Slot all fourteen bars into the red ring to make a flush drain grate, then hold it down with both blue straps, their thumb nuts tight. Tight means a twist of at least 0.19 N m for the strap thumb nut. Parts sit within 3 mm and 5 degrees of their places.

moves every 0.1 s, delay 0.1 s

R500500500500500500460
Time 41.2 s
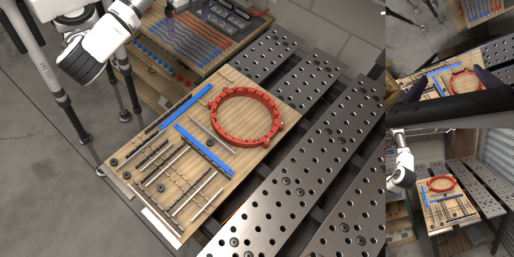C559 R499651430500600501580499560110e438627371

R499506498500504500460
R498515496499509500460
R497528492499517500500
R495539489500525500460
R493547486500529500460e482517485
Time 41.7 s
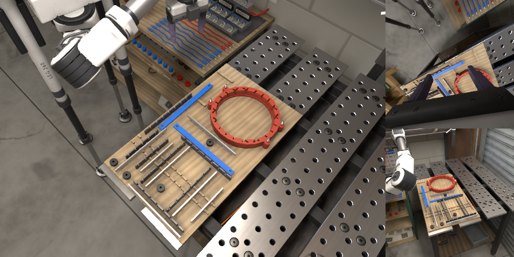C559 R497662428500600500592500539070e433629369

R492549484500531500460e484524483
R492548482500531499460
R491547479500531499470
R488542475500531500500
R486536469500531500500
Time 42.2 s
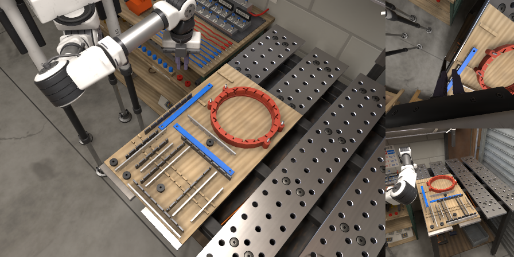C559 R493687417500600500599500484011e421637362

R483525462500531500500
R480514456500531500500
R480512458500529500500
R483518464500525500500
R489521476499517500500
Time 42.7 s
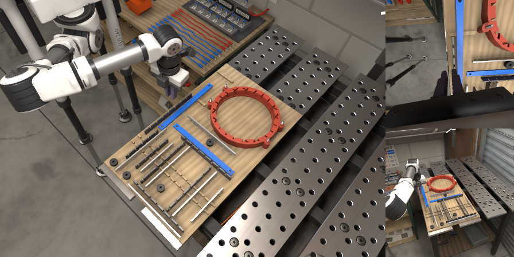C559 R484697396500600500577501436011e400640360

R495520489499508500500
R499513497
R500506500
hold
hold
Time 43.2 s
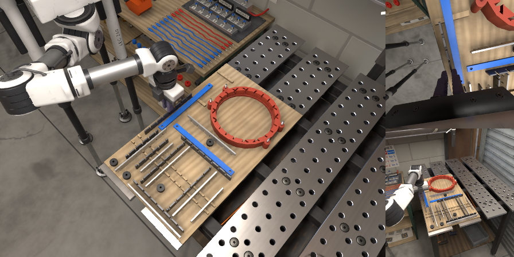C559 R482703393500600500572500430011e398642360

hold
R501501498
R502504497
R502507498
R501509499
R500510500
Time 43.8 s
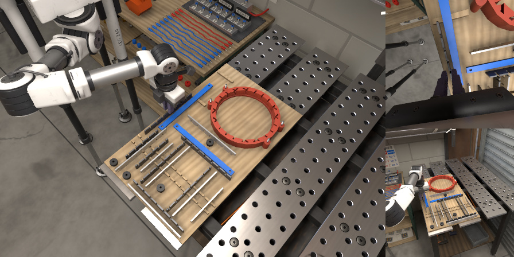C559 R483706393500600500572500431011e399643360

R499509500
R500507500
R500505500
hold
hold
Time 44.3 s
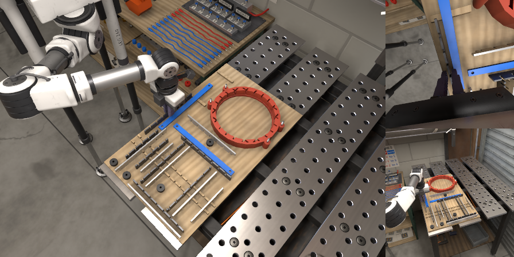C559 R483709393500600500572500431011e399645359

hold
R500500500500500500489
hold
hold
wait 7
R500489500
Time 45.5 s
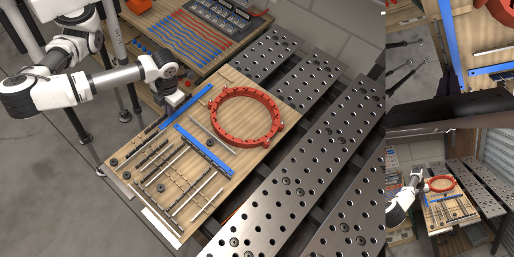C559 R483709393500600500572500431003e399645359

R501476500500501500500
R507462499500504500500e506492502
R515457499500509500500e514496499
R530466498500519500500e529492500
R542480498500529500500e542496499
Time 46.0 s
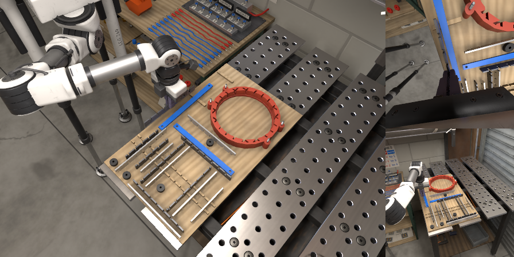C559 R487693392500600500565500424003e405641360

R549491497500533500500e547497501
R550497497500534499500e546494505
R550499497499534499500e546498506
R550499497499534499500e547505506
R551501497499534499500e546505509
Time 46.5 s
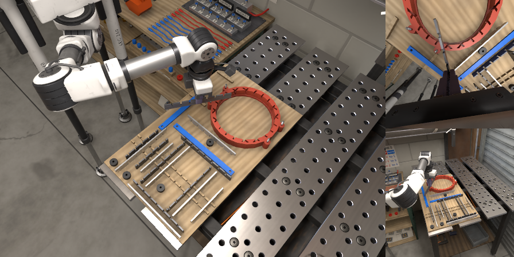C559 R513690391499600500510500401003e430640362

R551501497499534499500e544498514
R550501497500534499500
R550503497500533499500
R546512497499531499500
R538520498499527500500
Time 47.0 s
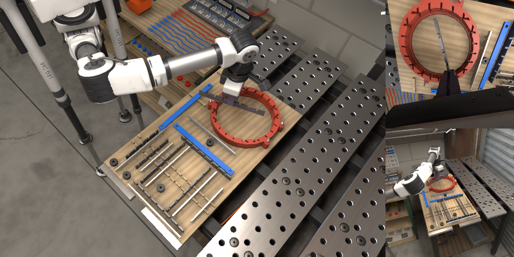C559 R539691390500600501452500413003e453641371

R523522498499517499500
R509520499500507499500
R501512500
R500505500500500500500
hold
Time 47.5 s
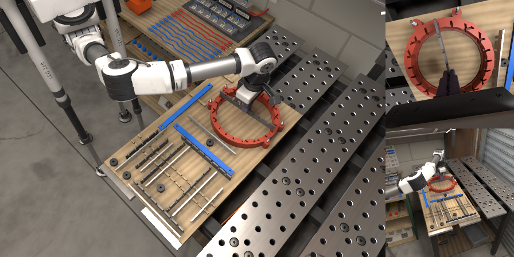C559 R547700390500600500434500425003e458644373

hold
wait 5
R500500500
R501502500
R501505500
R500507500
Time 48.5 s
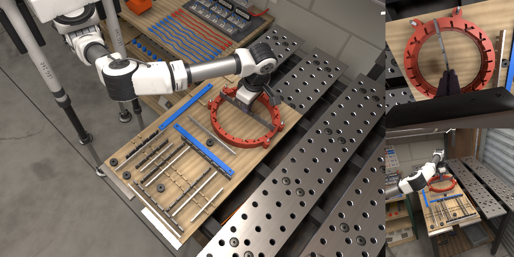C559 R547701390500600500434500425003e458645373

R499509500
R499510500
R500510500
R500509500
R500507500
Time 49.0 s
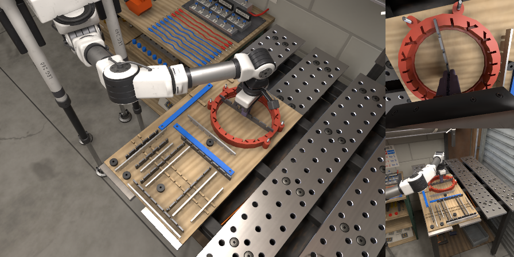C559 R547706390500600500434500425003e458647372

R500505500
hold
R500501500
hold
hold
R500501500499500499510
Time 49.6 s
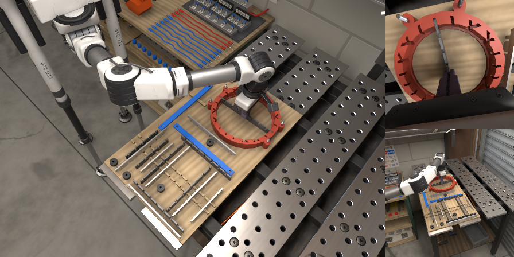C559 R547708390499600501434500425003e458648372

R500501500499500499507
hold
hold
R500500500500500500500
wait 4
R500488500
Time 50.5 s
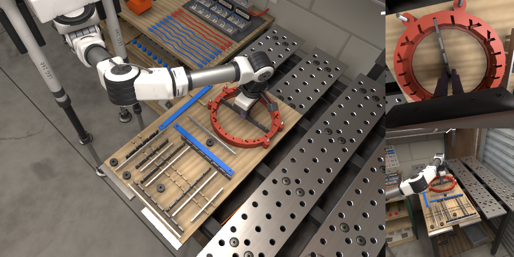C559 R547708390500600500434500425010e458648372

R498477498500499500500
R487468494500493500500
R474468488500485500500
R461476482500478500500
R454488480500474500500
